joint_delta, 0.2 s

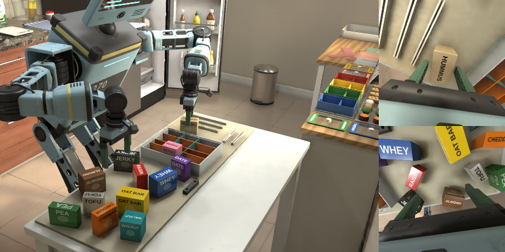R joints 121 72 -91 116 -89 91 -136, 440 -371 166, 0 0 -100, 0 -100 0, 110. L joints 126 47 -114 123 -96 72 -85, 413 201 75, 0 0 -100, 32 -95 0, 64. Torso joints 382. Base. Camera 1202 -1352 876, -41 81 -43, 88 47 5

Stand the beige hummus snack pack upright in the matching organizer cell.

L500500500500500500500472
